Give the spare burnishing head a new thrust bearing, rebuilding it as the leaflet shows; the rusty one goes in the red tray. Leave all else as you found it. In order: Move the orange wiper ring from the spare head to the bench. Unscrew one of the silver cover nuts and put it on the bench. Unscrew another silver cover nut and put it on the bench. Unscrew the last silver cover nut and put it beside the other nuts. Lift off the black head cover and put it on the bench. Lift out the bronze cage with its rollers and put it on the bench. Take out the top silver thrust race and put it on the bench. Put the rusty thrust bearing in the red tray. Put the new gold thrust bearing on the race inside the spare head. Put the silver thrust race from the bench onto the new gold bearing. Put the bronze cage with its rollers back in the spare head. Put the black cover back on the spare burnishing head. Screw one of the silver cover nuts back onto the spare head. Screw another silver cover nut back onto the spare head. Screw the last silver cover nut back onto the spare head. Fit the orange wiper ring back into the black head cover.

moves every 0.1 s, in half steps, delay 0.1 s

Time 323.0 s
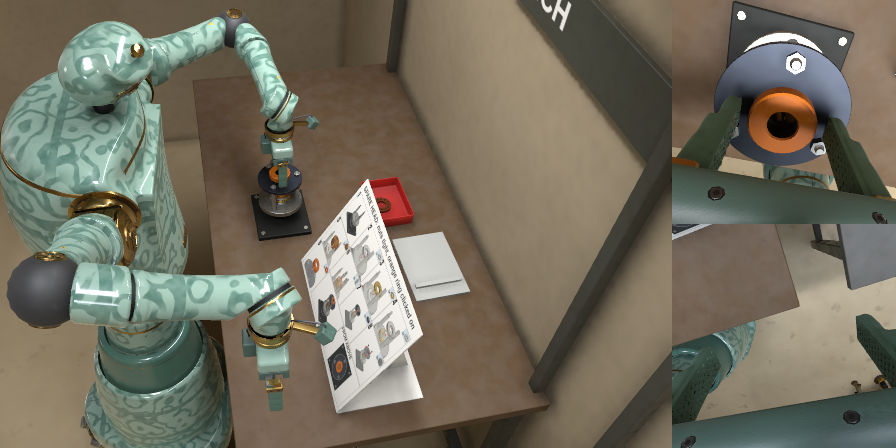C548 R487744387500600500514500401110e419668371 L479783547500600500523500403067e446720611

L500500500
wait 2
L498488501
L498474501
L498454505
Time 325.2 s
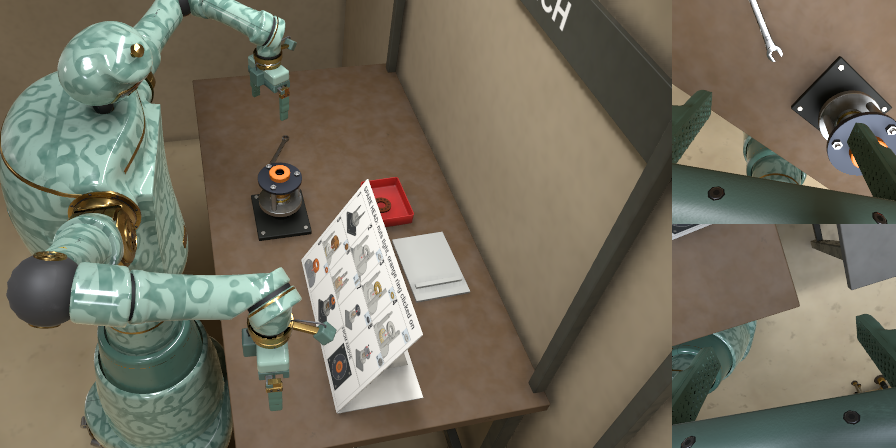C548 R487744387500600500514500401110e419668371 L470760587501600500565500424110e411711629

hold
hold
hold
hold
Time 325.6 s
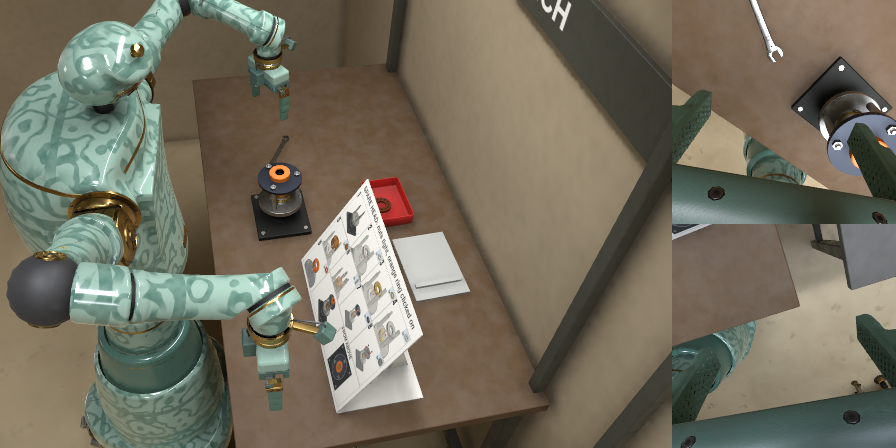C548 R487744387500600500514500401110e419668371 L470761587500600500565500424110e411711629

done
